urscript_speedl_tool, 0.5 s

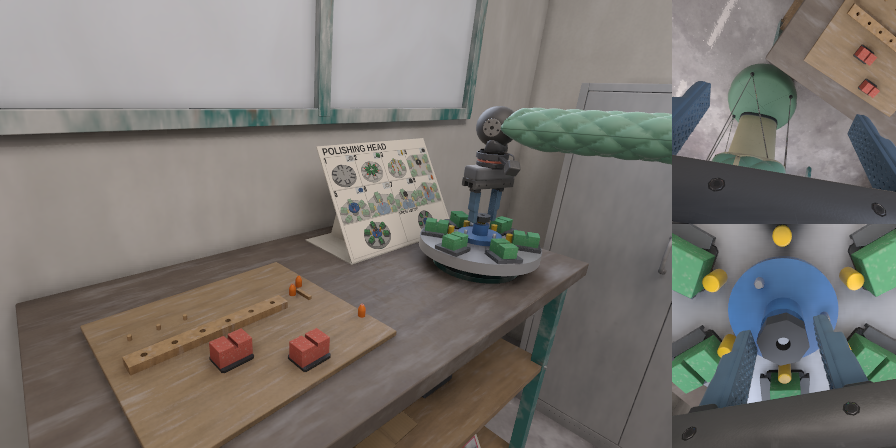R 360 274 866, 0 100 0, -93 0 -36, 46. L -283 -130 251, 0 100 0, 46 0 89, 110. Camera 401, 1 33 94, 100 -4 0

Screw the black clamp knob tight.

speedl(in_tool([0.001, 0.001, 0.001, -0.01, -0.01, -0.07]), a=5) # right
rq_move(203) # right
speedl(in_tool([0.000, 0.000, 0.000, 0.00, 0.00, 0.00]), a=5) # left
rq_move(0) # left
